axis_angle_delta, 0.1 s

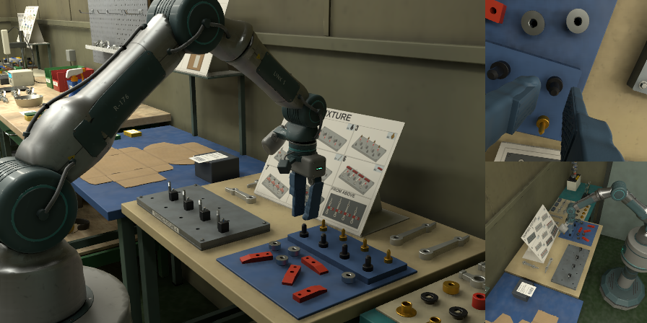R 675 62 75, 0 5 -100, 9 99 5, 27. Base. Camera -197 -820 560, 60 75 -28, 78 -63 -3

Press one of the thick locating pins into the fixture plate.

position: 0.0 0.0 -0.6; rotation: -0.10 -0.99 -0.12 0.1
